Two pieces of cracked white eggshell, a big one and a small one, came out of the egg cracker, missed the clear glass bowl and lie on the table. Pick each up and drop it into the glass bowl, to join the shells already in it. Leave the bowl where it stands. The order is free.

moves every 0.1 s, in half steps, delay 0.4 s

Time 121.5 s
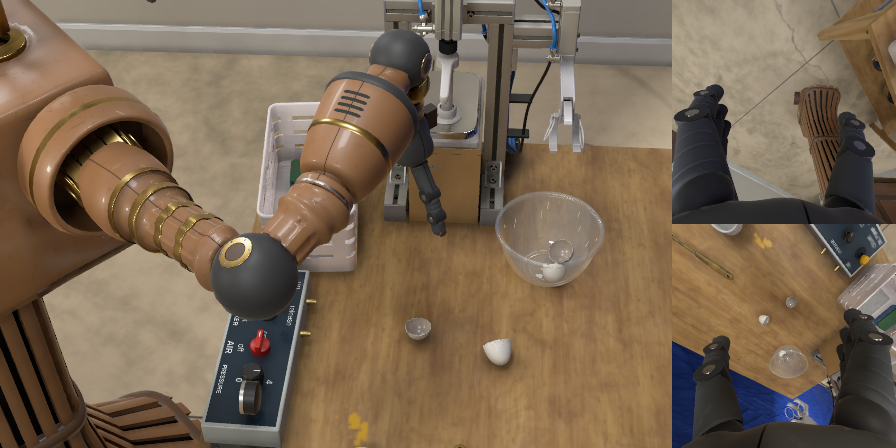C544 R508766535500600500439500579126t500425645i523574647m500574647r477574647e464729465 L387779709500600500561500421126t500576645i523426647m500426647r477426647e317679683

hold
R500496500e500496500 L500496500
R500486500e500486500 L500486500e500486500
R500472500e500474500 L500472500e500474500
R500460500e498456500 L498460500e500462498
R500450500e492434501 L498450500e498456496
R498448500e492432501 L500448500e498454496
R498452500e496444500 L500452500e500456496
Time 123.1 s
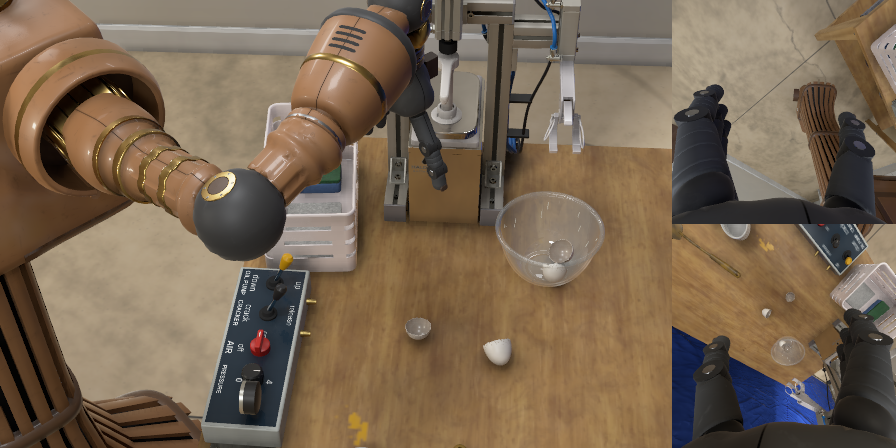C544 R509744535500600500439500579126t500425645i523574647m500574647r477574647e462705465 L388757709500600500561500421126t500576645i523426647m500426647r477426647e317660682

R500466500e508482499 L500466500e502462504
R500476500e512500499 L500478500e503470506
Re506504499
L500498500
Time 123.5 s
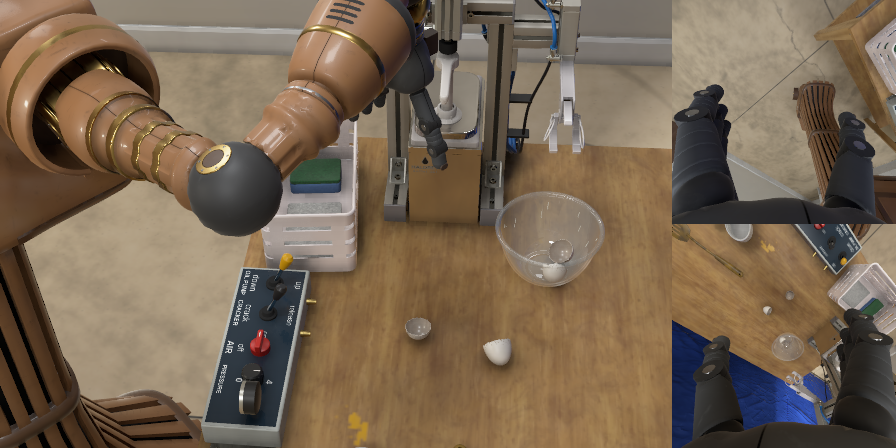C544 R508735535500600500439500579126t500425645i523574647m500574647r477574647e462696465 L387748709500600500561500421126t500576645i523426647m500426647r477426647e317650682

hold
hold
R498498498
hold
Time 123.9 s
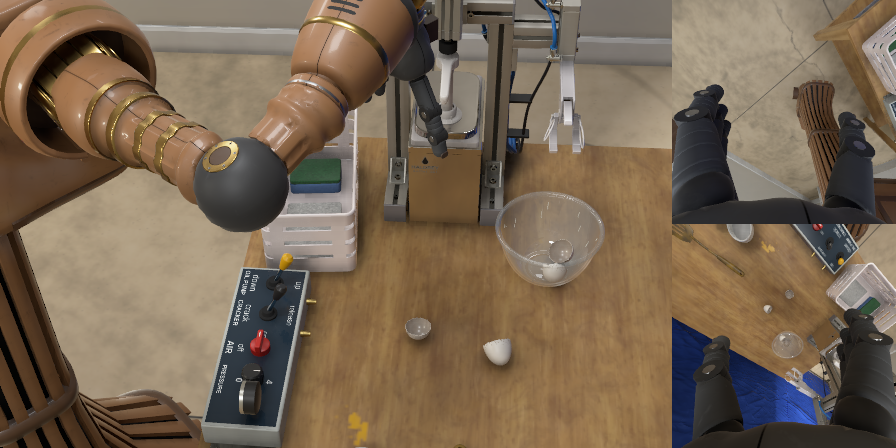C544 R509731535500600500439500579126t500425645i523574647m500574647r477574647e464694465 L388744709500600500561500421126t500576645i523426647m500426647r477426647e317644684

Ri500505498r500505498
Ri500514493r500514493
Ri500523487r500523487
hold
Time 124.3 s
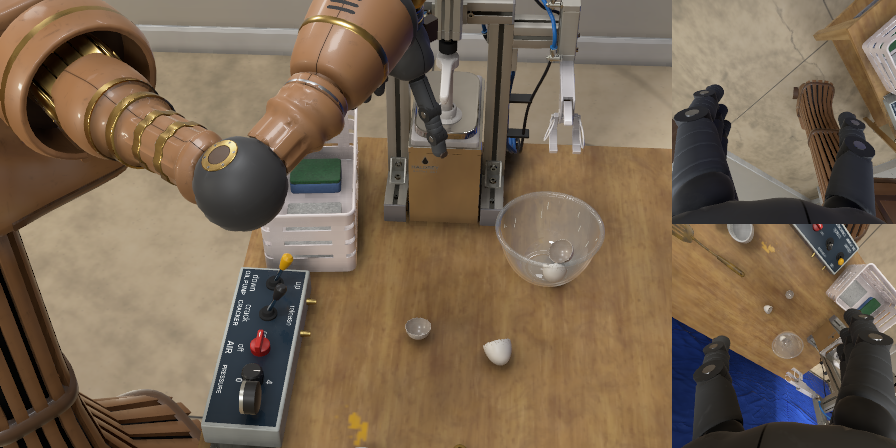C544 R508731535500600500439500579126t500425645i523574647m500574647r477574647e464694465 L387744709500600500561500421126t500576645i523426647m500426647r477426647e317644683

Ri500513491r500513491
Ri500509493r500509493
hold
hold
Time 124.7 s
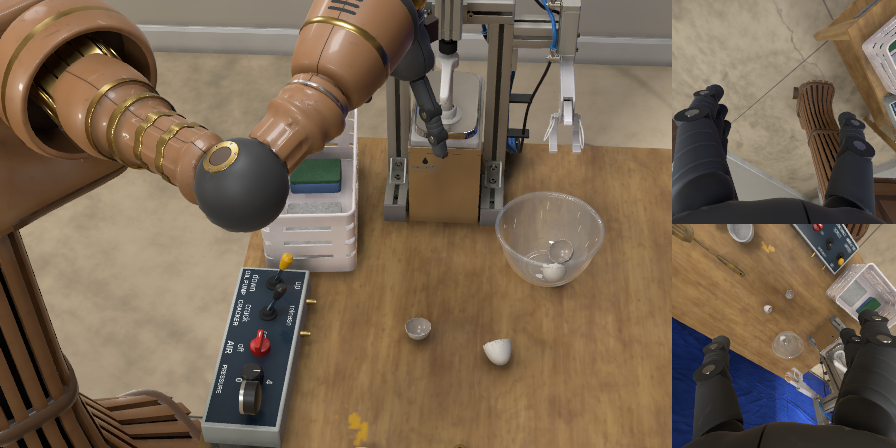C544 R508731535500600500439500579126t500425645i523590638m500574647r477590638e464695465 L387744709500600500561500421126t500576645i523426647m500426647r477426647e317644683

R502514502500492500500t500504500i500501499m500496500r500501499
R507532505498484500500t500512500m500488500
R509552509498476500500
R511570511498466500500t500510499m500490499
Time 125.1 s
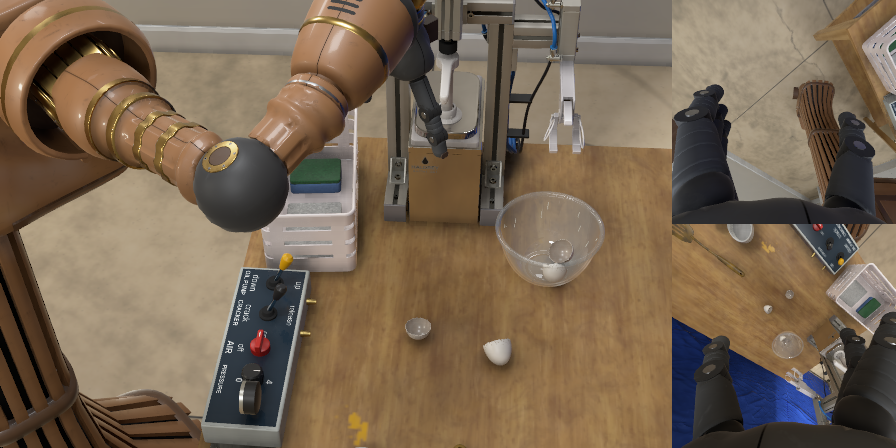C544 R508731535500600500439500579126t500424645i523602630m500574647r477602630e464695465 L387744709500600500561500421126t500576645i523426647m500426647r477426647e317644683

R512586517498458500500t500508499m500490499e515554509
R510596517498452500500t500507500m500489500e506536503
R504600520500448498500t500506500m500488500e507558509
R502600520500448496500t500506500m500494500e505590510
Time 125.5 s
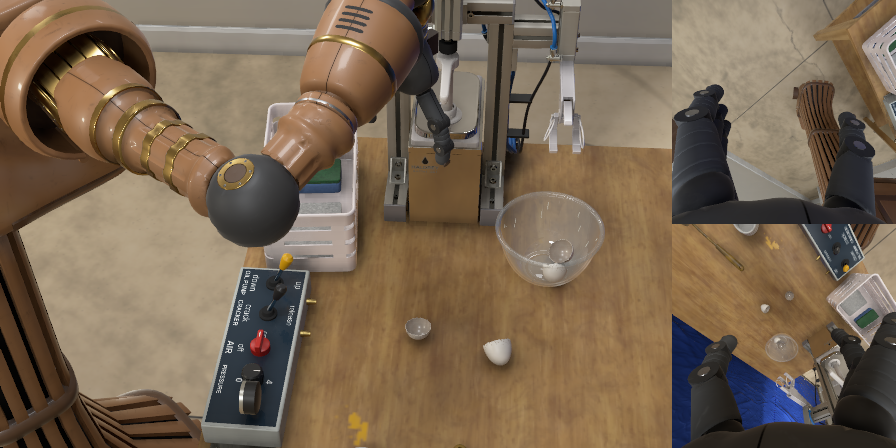C544 R510740537500600499428500569109t500435645i523602629m500562647r477601631e467701466 L387744709500600500561500421126t500576645i523426647m500426647r477426647e317644683

R500600520500446496500t500507500m500495500
R500600518501444494500t500508500m500496500
R499600514501440492500m500499500
R497600510499436490500t500504500i500499501m500489499r500501499
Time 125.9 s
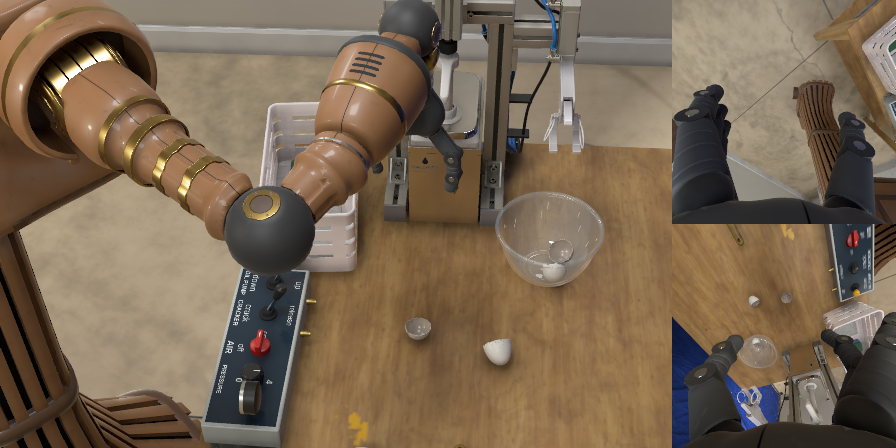C544 R512762540501600498407501537089t500442645i523603629m500549647r477601631e470714467 L387744709500600500561500421126t500576645i523426647m500426647r477426647e317644683

R495598509499434488500t500500499i500500499m500499500r500502498
R496594504498432484500t500503499
R498588502498430482500t500502500m500499501r500502498
R500580498496430482500t500503500i500504497m500502500r500503497
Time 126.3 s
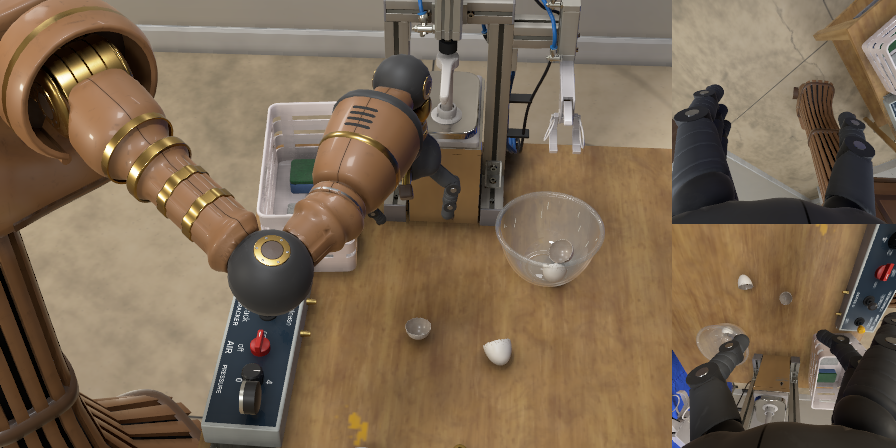C544 R512785544506600500400506493079t500449645i523603629m500546646r477601631e468732469 L388744709500600500561500421126t500576645i523426647m500426647r477426647e317644683

R502572496496430480500i500504496
R501564494496430478500
R501558494494432477500i500501499
R502552496493432475500
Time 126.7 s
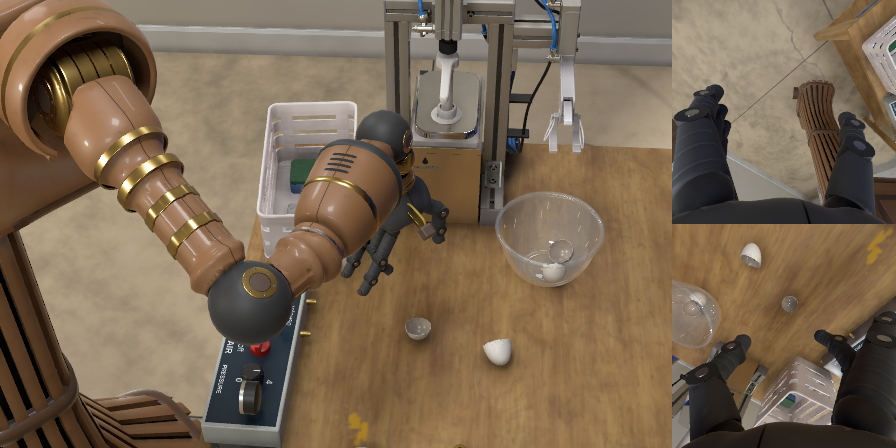C544 R512806545517599504419516444074t500451645i523599632m500543647r477600631e461744468 L387744709500600500561500421126t500576645i523426647m500426647r477426647e317644683

R500546496493432475500
R500542496493434475500
R498538496493434473500
R496534496493434471500
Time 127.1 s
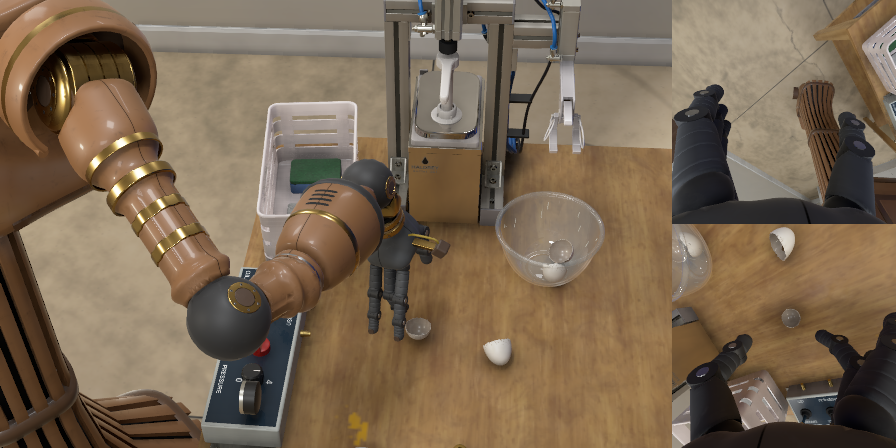C544 R512820544529595512463523410074t500453645i523603629m500545646r477600631e455746464 L387744709500600500561500421126t500576645i523426647m500426647r477426647e317644683

R494530499493436469500
R492528499495438468500
R492526499495444470500
R494522497495452472500
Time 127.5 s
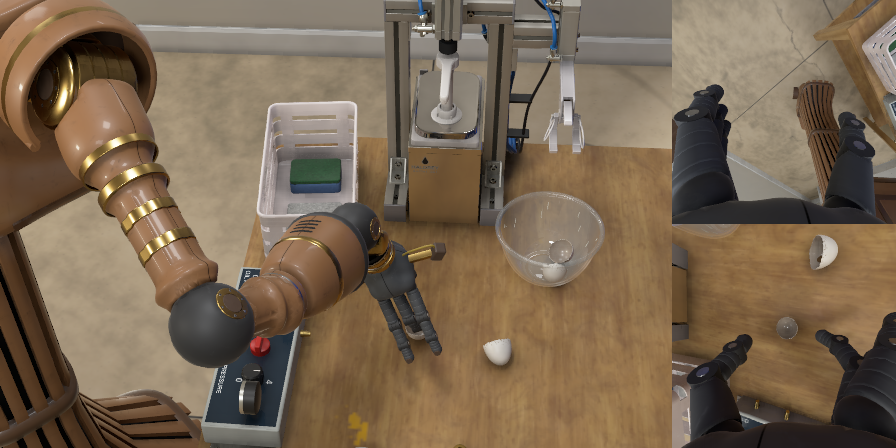C544 R512829543538589525518520404074t500453645i523603629m500545646r477600631e450745461 L387744709500600500561500421126t500576645i523426647m500426647r477426647e317644683

R495520494498462476500
R497518494498472480500
R502514496499484486500
R504512496497494492500
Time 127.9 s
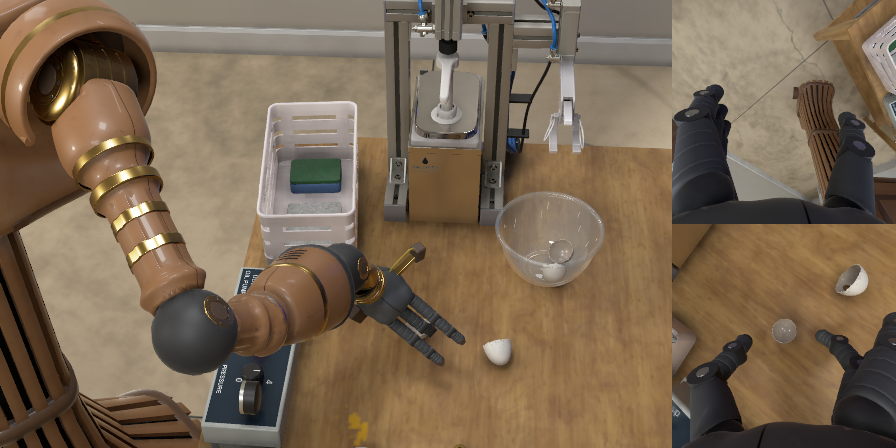C544 R511835543544580540561506421074t500453645i523603629m500545646r477600631e446745458 L387744709500600500561500421126t500576645i523426647m500426647r477426647e317644683

hold
R502500500500500500500
R500500500
hold
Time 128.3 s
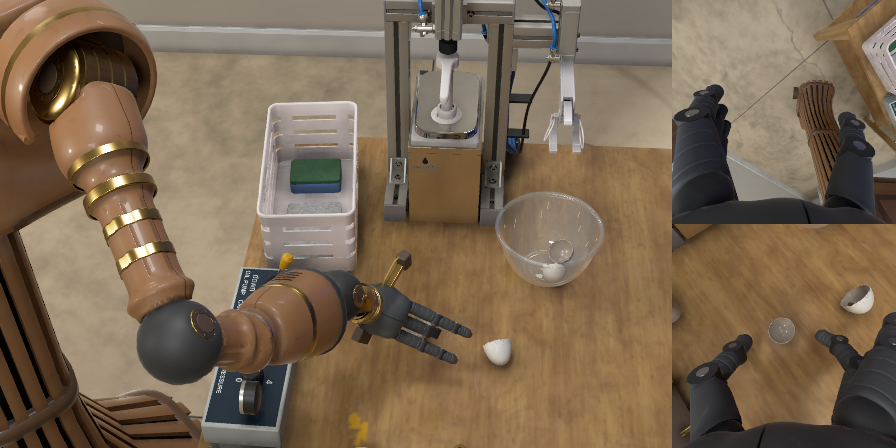C544 R511839542546575547575495434074t500453645i523603629m500545646r477600631e441748457 L387744709500600500561500421126t500576645i523426647m500426647r477426647e317644683

R500502500t500504500m500496500r500502498
R507516505m500495500
R509534513t500505500m500495500
R508540517t500505500m500495500
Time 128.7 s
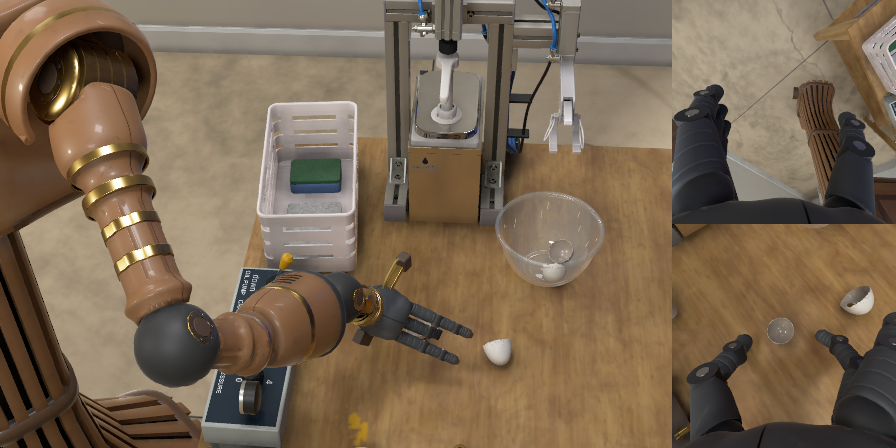C544 R511839542546575547575495434074t500453645i523603629m500545646r477600631e440749458 L387744709500600500561500421126t500576645i523426647m500426647r477426647e317644683

R507538513t500505500m500495500
R505528508t500505500m500495500
R502518504t500505500m500495500
R500508502t500505500m500495500
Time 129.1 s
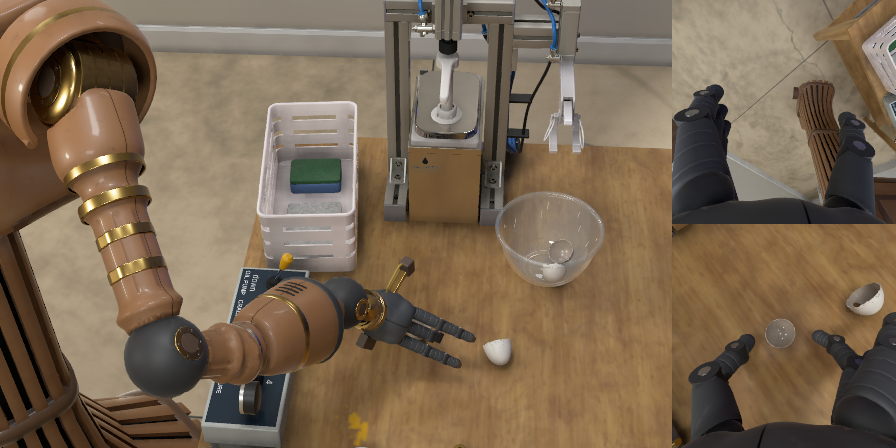C544 R513844544546575547575495434066t500456645i523603629m500540646r477600632e435758461 L387744709500600500561500421126t500576645i523426647m500426647r477426647e317644683

Rt500505500m500495500
Rt500505500m500495500
Rt500505500m500495500
Rt500505500m500495500
